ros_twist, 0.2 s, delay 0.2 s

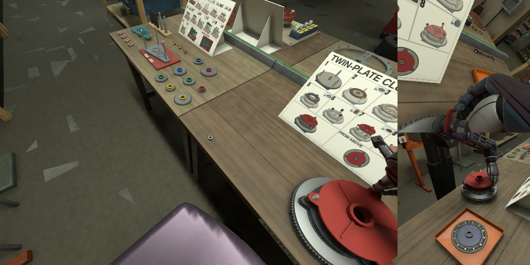R 563 -170 977, -1 1 -100, 70 -72 -2, 10, tips 13 28 104, 19 50 104, 5 52 106, -8 36 47, -18 35 43. Base. Head 50 55. Camera 98 54 1430, 37 44 -82, 77 -64 0

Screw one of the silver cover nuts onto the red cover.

twist: {linear: {x: 0.002, y: -0.002, z: 0.005}, angular: {x: 0.01, y: -0.01, z: -1.19}}
gripper: {position: 0.000}
thumb: {thumb_x: -0.001, thumb_y: 0.008, thumb_z: 0.000}
index: {index_x: 0.004, index_y: 0.008, index_z: -0.002}
middle: {middle_x: 0.000, middle_y: 0.000, middle_z: 0.000}
ring: {ring_x: 0.000, ring_y: 0.000, ring_z: 0.000}
little: {little_x: 0.000, little_y: 0.000, little_z: 0.000}
cmd_vel: {linear: {x: 0.000, y: 0.000}, angular: {z: 0.00}}
head: {pan: 0.00, tilt: 0.00}
